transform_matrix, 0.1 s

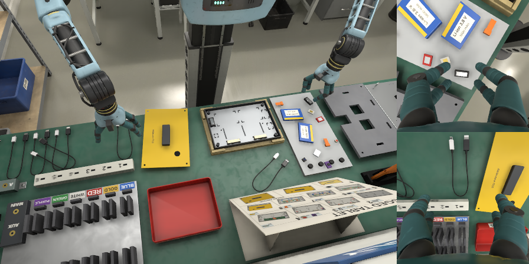R 357 -420 941, 0 0 -100, 0 100 0, 112, tips 19 -66 131, 19 66 131, -19 66 131, -19 -66 131. L 267 359 881, 9 -20 -98, -90 -44 0, 43, tips 19 30 131, 19 -30 131, -19 -30 131, -19 30 131. Base. Camera 801 -273 1631, -49 14 -86, 20 98 5
right matrix: -1.000 0.000 -0.002 0.357 0.000 1.000 -0.001 -0.420 0.002 -0.001 -1.000 0.941; gripper: 0.112; thumb: 0.019 -0.066 0.131; index: 0.019 0.066 0.131; middle: -0.019 0.066 0.131; ring: -0.019 -0.066 0.131
left matrix: 0.434 -0.896 0.094 0.267 -0.874 -0.444 -0.197 0.359 0.218 0.004 -0.976 0.881; gripper: 0.043; thumb: 0.019 0.030 0.131; index: 0.019 -0.030 0.131; middle: -0.019 -0.030 0.131; ring: -0.019 0.030 0.131
base: 0.000 0.000 0.000

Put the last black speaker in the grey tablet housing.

right matrix: -1.000 0.000 -0.002 0.358 0.000 1.000 0.000 -0.420 0.002 0.000 -1.000 0.941
left matrix: 0.412 -0.907 0.085 0.266 -0.887 -0.420 -0.192 0.362 0.210 0.003 -0.978 0.867; thumb: 0.019 0.029 0.131
